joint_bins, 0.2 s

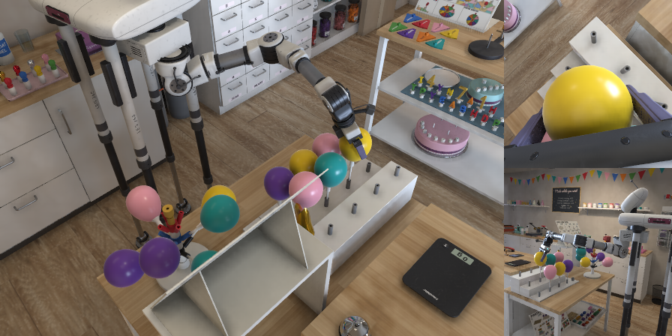R joints -52 103 94 80 100 84 99, 877 191 1040, 25 32 -91, 79 -62 0, 105. Torso joints 687. Base. Camera 1327 -838 2004, -48 53 -70, 77 63 -5

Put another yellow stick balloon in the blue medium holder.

128 132 125 126 125 131 131 232 128 128 128 128
